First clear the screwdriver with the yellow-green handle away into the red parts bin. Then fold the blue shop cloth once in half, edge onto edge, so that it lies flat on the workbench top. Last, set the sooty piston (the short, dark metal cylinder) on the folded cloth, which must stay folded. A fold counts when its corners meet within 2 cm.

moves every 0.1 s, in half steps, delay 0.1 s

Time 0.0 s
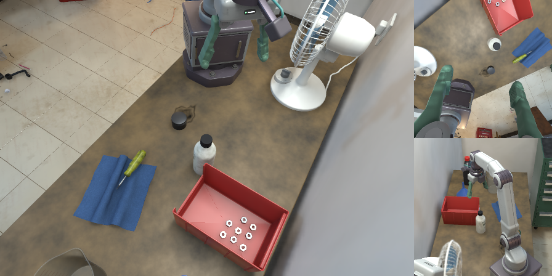C560 R514586344501600500403500478100

hold
R494508498500502500500
R483520496500506500491
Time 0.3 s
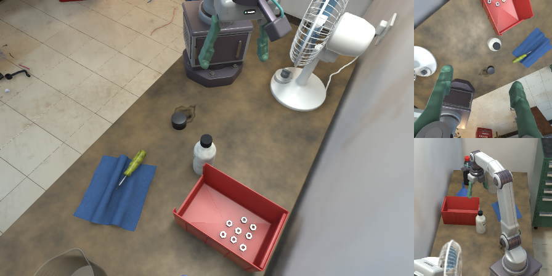C560 R514586344501600500403500478100

R466540494500512500500
R447564489500518500492
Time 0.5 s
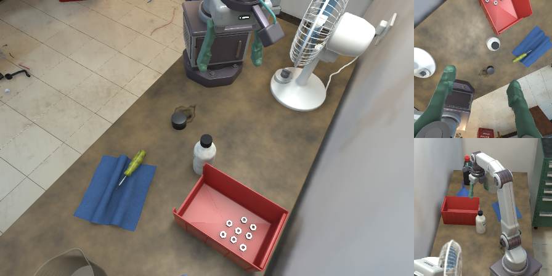C560 R512589343501600499402500481091

R432582486500524500500
R426588485500526500493
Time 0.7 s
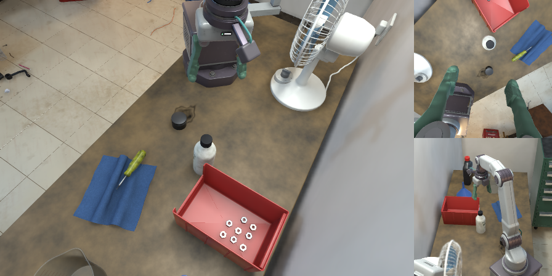C560 R505597342501600500401501488083

R423590485500526500500
R422592484499526502492
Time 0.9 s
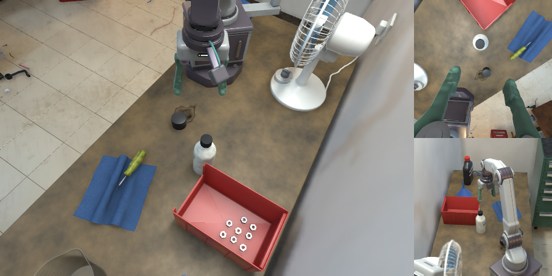C560 R497607340501600500400501498077

R423590483499526502500
R424590484499528502493
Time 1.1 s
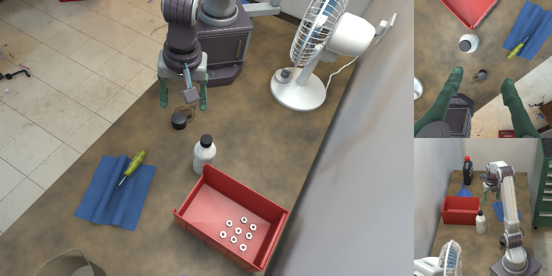C560 R489617338501600500400501508069

R422592484499528502500
R423592483499526502492
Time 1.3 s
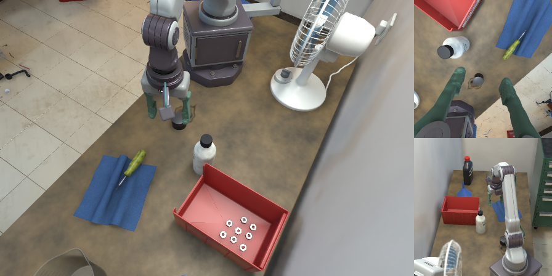C560 R480627336501600500402501519062

R423592483499526502500
R423590483499528502494
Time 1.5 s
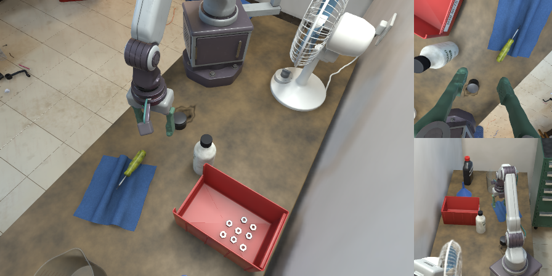C560 R472637335501600500404501528054

R424586484499526502500
R429584484499526502497
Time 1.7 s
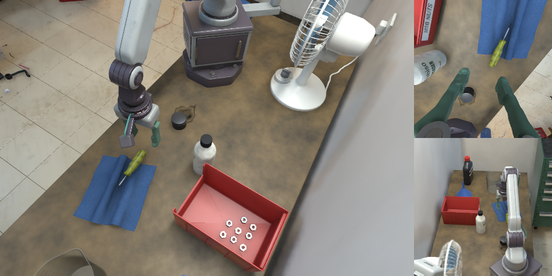C560 R464647333501600500408501538049

R444568487499520502500
R461546491499514502500
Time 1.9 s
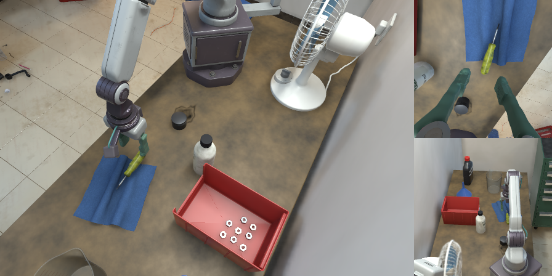C560 R456656332501600500411501546046

R478524493
R492508497
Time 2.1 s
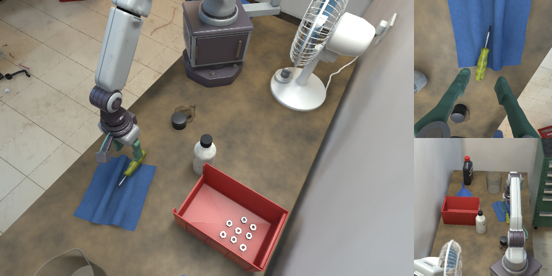C560 R453660331501600500414501550046

hold
hold
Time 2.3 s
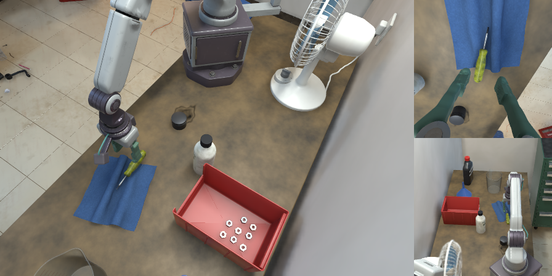C560 R452660331500600500414500550046

R500502500
R501510498
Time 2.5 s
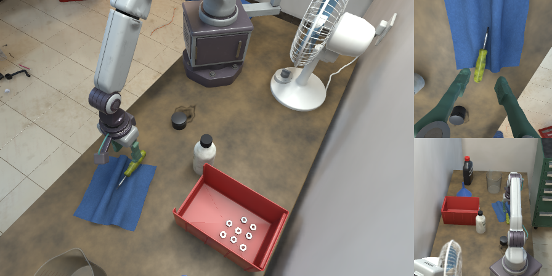C560 R452660331500600500413500550046

R503522499500498500494
R507540500500494500500
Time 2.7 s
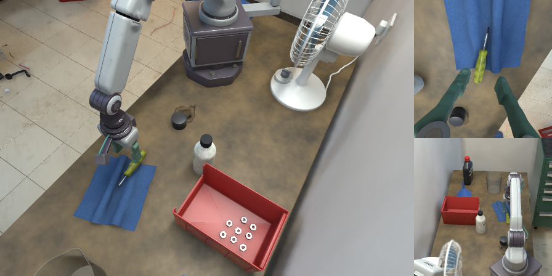C560 R452662330500600500413500550045

R507556500500492500496
R507560500500492500500
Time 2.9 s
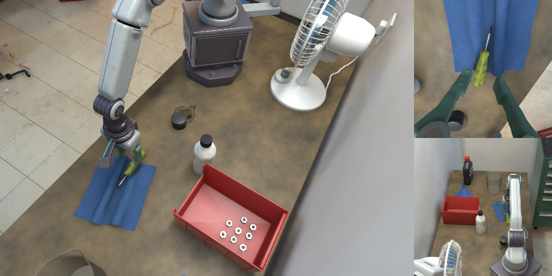C560 R453667330500600500412500548038

R506554502500494500500
R504546501
